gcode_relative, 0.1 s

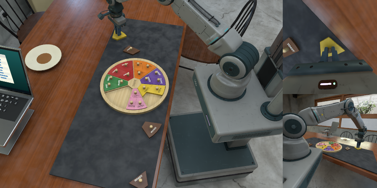R 501 -498 763, 1 0 -100, 49 -87 0, 11. Base. Camera 499 556 1661, -7 -56 -82, -99 13 -1

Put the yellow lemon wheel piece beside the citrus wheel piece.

G91 G1 X-0.1 Y0.0 Z9.0 A0.0 B0.0 C0.0 S0.1
